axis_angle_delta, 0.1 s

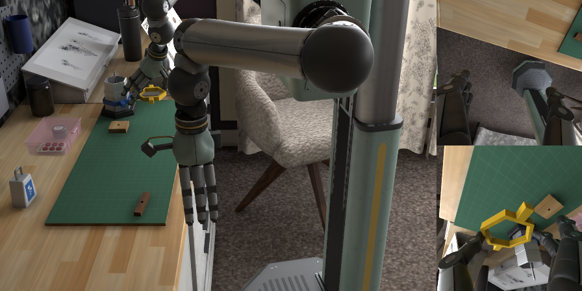R 428 -418 116, 19 -32 -93, 89 45 3, 79, tips 0 -51 145, 23 85 142, 0 46 147, -23 84 142. L 379 340 215, 0 0 -100, 0 -100 0, 126, tips 0 76 145, 23 -74 147, 0 -74 147, -23 -74 147. Base. Camera 470 1270 841, -13 -86 -49, -99 17 -3

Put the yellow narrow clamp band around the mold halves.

right position: 1.2 -1.0 2.7; rotation: -0.04 0.03 1.00 4.2; gripper: 6.4; thumb: 0.0 0.6 0.0; index: 0.0 0.4 -0.2; middle: 0.0 -0.7 0.0; ring: 0.0 0.4 -0.2
left position: 0.0 0.0 0.0; rotation: 0.07 -1.00 0.00 0.1
base: 0.0 0.0 0.0
